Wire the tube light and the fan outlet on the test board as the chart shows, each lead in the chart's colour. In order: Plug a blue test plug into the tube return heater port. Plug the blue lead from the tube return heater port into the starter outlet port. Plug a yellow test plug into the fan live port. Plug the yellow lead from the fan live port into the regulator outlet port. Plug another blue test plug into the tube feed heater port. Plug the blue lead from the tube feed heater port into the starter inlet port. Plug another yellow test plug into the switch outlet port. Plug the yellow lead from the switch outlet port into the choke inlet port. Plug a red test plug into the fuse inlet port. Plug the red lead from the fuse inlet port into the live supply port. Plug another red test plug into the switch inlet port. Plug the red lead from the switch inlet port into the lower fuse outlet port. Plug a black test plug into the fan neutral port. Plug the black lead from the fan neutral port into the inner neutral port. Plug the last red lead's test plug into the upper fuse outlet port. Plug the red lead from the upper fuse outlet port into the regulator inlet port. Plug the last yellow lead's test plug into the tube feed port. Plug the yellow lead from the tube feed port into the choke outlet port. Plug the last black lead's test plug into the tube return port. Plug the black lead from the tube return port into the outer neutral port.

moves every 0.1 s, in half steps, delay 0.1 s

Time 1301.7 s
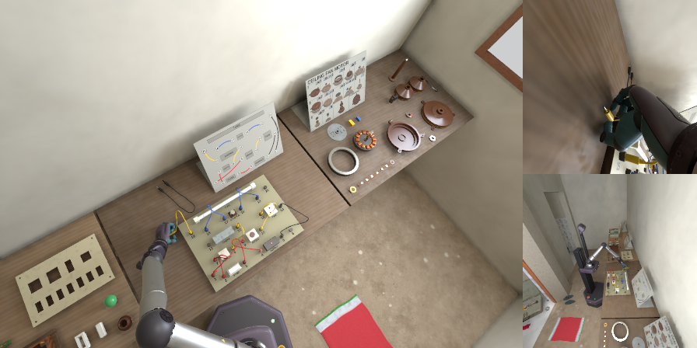C566 R424830317547584528449500586012t517528606i518566608m507544574r490540566l479539559e445718229

R502500499
hold
R502502499
hold
hold
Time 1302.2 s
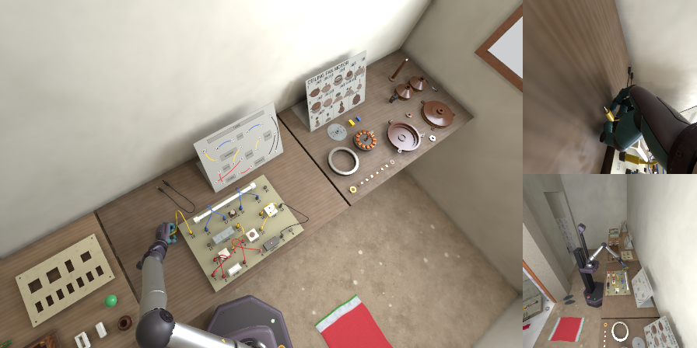C566 R424830318547584528449500586012t517528606i518566607m507544574r490540566l479539559e445719229

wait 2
Rt500505500i500496500
hold
Ri500495500
Ri501496501
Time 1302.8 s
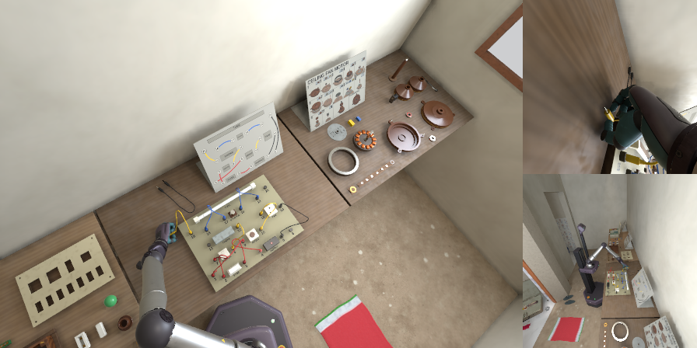C566 R424830318547584528449500586006t517532606i518563607m507544574r490540566l479539559e445719229

Ri500496501
R504500498t500498500i500496500
Rt500496500i500495500
Ri500495500
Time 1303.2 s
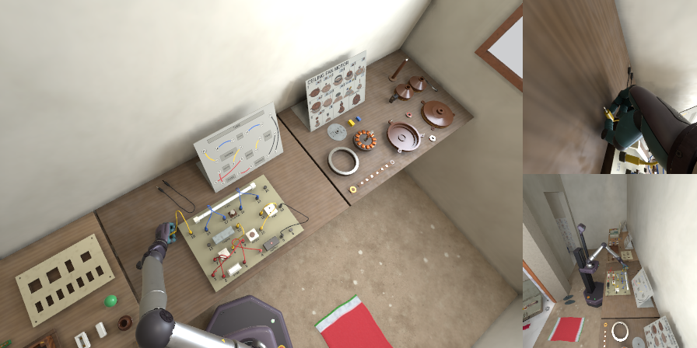C566 R424830318547584528449500586005t517531606i518558607m507544574r490540566l479539559e445719229

Ri500496500
Ri500496500
Ri500496500
Ri500500501
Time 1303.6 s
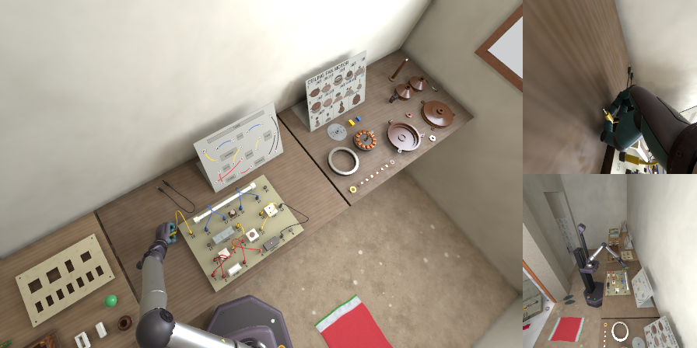C566 R424830318547584528449500586005t517529606i519554607m507544574r490540566l479539559e445719229

Rt500503499i500499499m500500499r500500499l500501499
Rt501505498i501498498m500500497r500500497l500500497
Rl501500497
Rm500500497r500500497l501500497
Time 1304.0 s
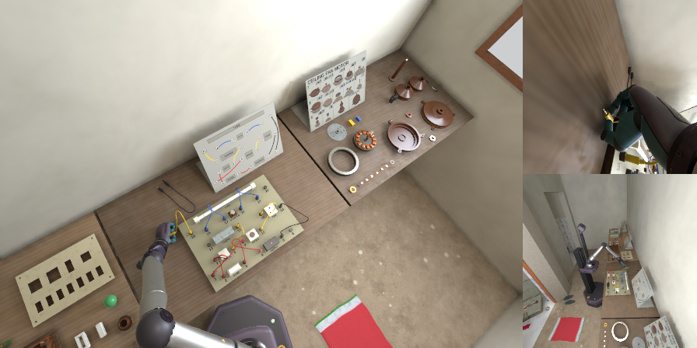C566 R425830318547584528449500586003t518532606i519555607m507544572r490540564l479539557e445718229

R502498499t500503499i500496499m500500497r500500497l501501497
R498492496t500504498i500494498m500500497
R496488495i501493497m500500497r500500497l500500498
R486482493t500503498i501494497m500500497r500500497l500500498
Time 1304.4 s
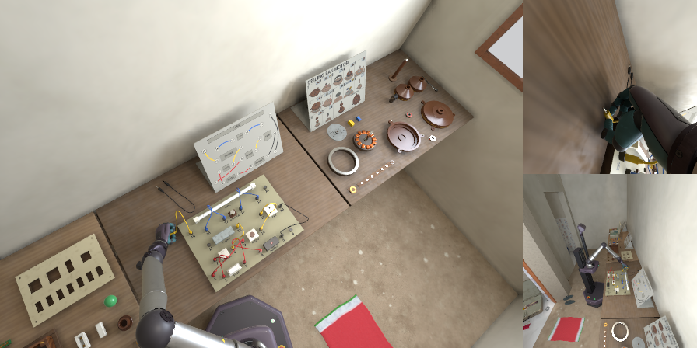C566 R424829317547584528449500586002t518533607i519555608m507544568r490540561l479540554e445718229

R477482492500496500500t500500498i501496497m500500497
R465484495500492500500i501496498r499501499l500501499
R460488498500488500500t499500499r499502500
R459492500501488502500m500500501l500501501
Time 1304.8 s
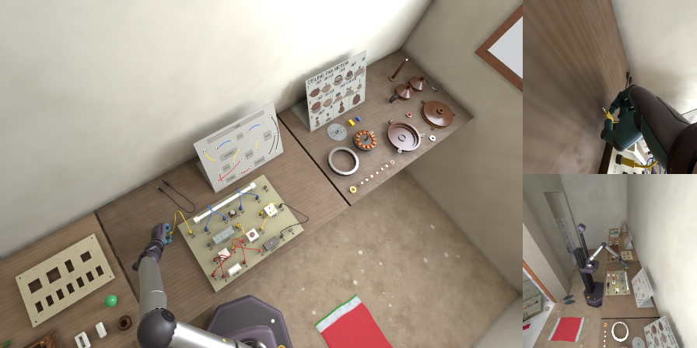C566 R420827317546584529447500585002t518532606i519555608m507544565r490541558l479540553e446717229

R460494498501486502500
R461496499501486502500
R461496499500486500500e492510501
R459498500500486500500
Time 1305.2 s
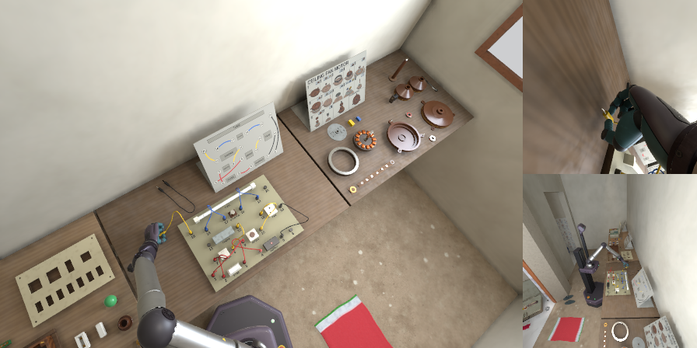C566 R412826317543584533440500580002t517532606i519554608m507544566r490542559l479541553e446718230

R459500500500486500500
R457500501500486500500
R460500502500486500500
R460502502501488502500
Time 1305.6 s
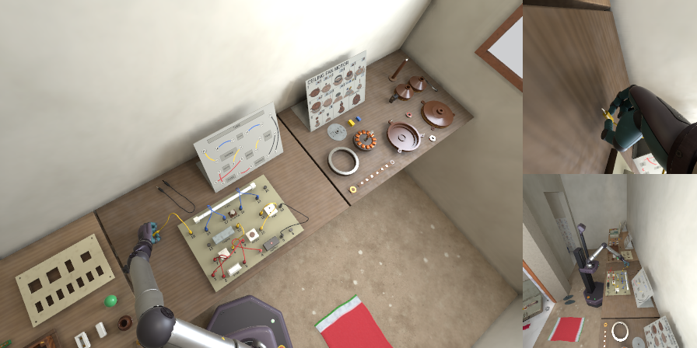C566 R404826317541584536434500575002t517532606i519554608m507544566r490542559l479541553e445720231

R461506499501488502500
R463508496
R472512495
R482512494500498500500
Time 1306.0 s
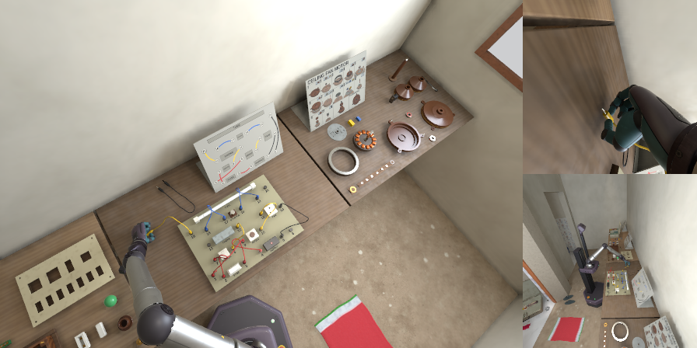C566 R398828317539584538430500571002t517532606i519554608m507544566r490542559l479541553e444722233

R491512493
R496506495
hold
hold
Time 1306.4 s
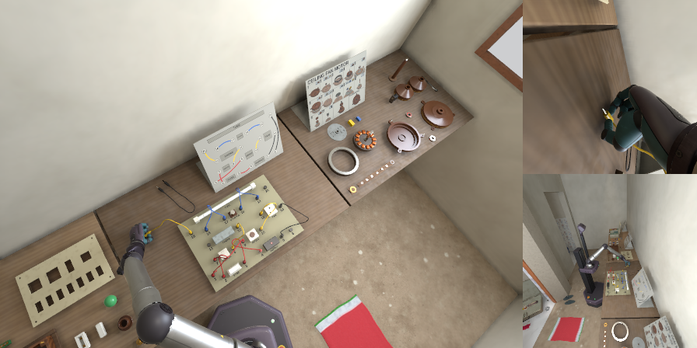C566 R396830317539584538430500571002t517532606i519554608m507544566r490542559l479541553e443724233

hold
R498498501
R492498501500498500500
R485496504500496500500
R482494508500494500500
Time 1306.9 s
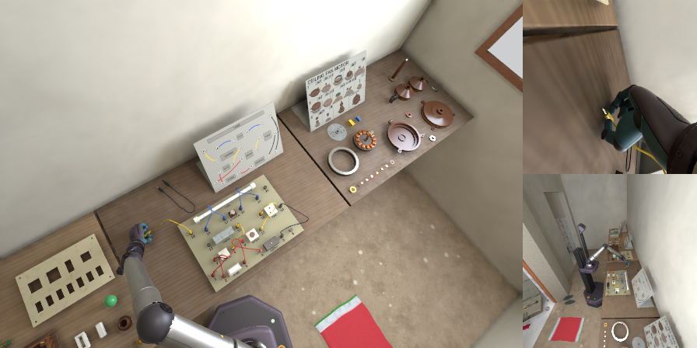C566 R395830317539584538429500571002t517532606i519554608m507544566r490542559l479541553e443724234

R478496509
R478498509500494500500
R480502509
R483502507501496502500
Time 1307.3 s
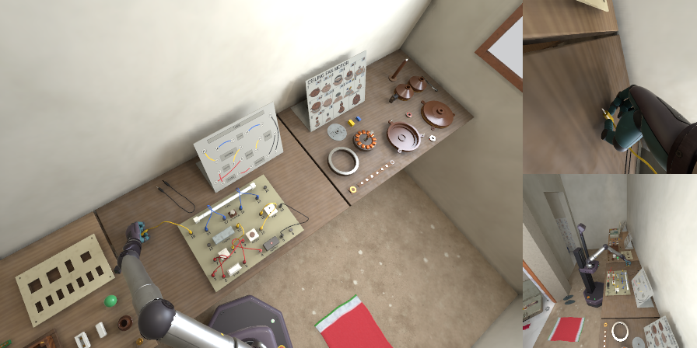C566 R392829319538584540427500568002t517532606i519554608m507544566r490542559l479541553e443726236

R488502503
R492502501e493512499
R496502500500498500500
Ri500496497
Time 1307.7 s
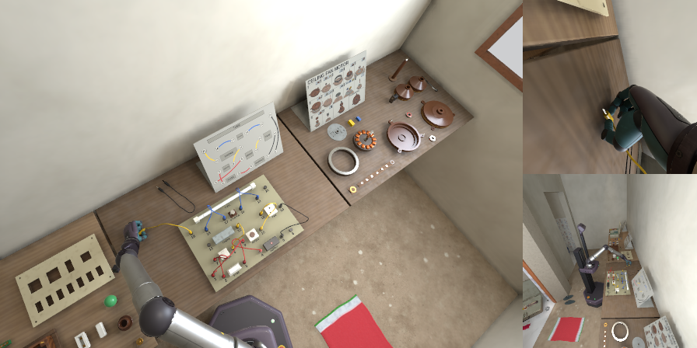C566 R389830320536584540426500567002t517532607i519554608m507544566r490542559l479541553e443727237

Rt501502499m500500499r500500499l500500499
Rt501503498i501495497m500501498r500501498
Rt501504498i501494497m500500497l500501498
Rm500501498r500501498
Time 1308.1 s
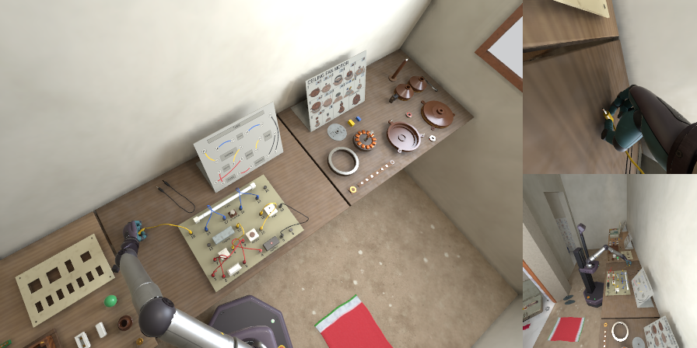C566 R389830320536584540426500567002t517532607i519555607m507545565r490542558l478541553e443728237

R502498499m500500498
hold
hold
hold
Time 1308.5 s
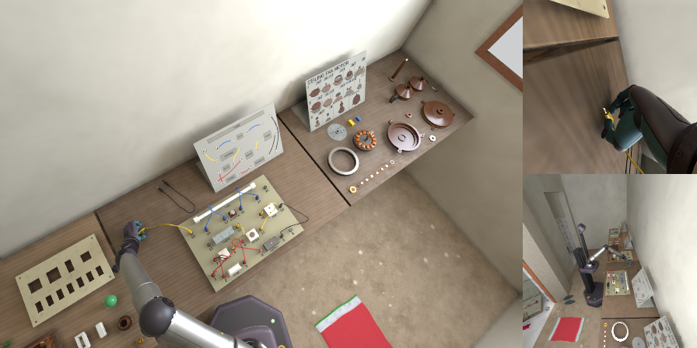C566 R389830320536584540426500567002t518533607i519555608m507545563r490543557l478542551e443727237

R502498499
hold
hold
hold
